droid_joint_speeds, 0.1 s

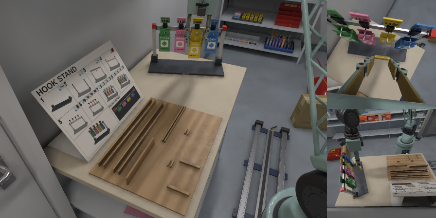R joints 46 28 93 -6 46 26, 597 -628 1056, 10 -22 -97, -93 -37 -1, 57. Torso joints 10. Base. Camera 293 427 1529, 31 -70 -64, -91 -42 1

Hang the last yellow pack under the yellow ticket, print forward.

[0.06, 0.10, -0.19, 0.03, 0.07, -0.09, 0.73, 0.000, 0.000, 0.000, 0.00]
